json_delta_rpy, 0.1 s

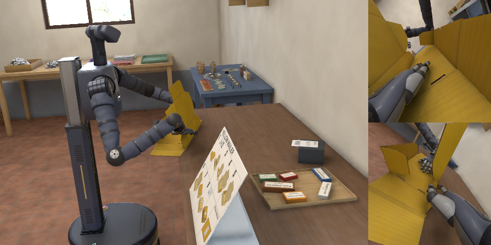R 447 -209 809, 5 12 -99, 39 91 13, 39, tips 59 94 70, 27 143 96, 4 153 102, -18 145 97, -40 123 85. L 471 127 739, -7 -31 -95, 26 91 -32, 30, tips 56 -104 74, 26 -144 97, 6 -153 103, -17 -145 98, -40 -123 85. Base. Camera 386 -2010 1517, 4 95 -31, 100 -6 -6

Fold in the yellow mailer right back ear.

{"right": {"position": {"x": -1.1, "y": 9.3, "z": 1.6}, "rotation": {"roll": -2.0, "pitch": 1.2, "yaw": -1.1}}, "left": {"grip": 0.30, "middle": {"middle_x": 0.0, "middle_y": -1.0, "middle_z": -1.0}}}
